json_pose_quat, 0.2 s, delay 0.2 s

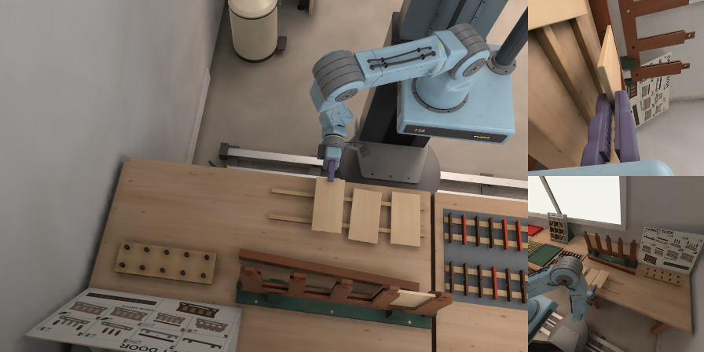R 378 -298 62, 100 1 -7, 7 0 100, 5. Base. Camera 940 -384 1287, -40 -8 -91, -14 99 -2
{"arm": {"position": [0.378, -0.298, 0.062], "rotation": [0.480, 0.516, 0.519, 0.484], "gripper": 0.005}, "base": [0.000, 0.000, 0.000]}

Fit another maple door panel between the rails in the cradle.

{"arm": {"position": [0.379, -0.298, 0.072], "rotation": [0.481, 0.515, 0.519, 0.485], "gripper": 0.000}}
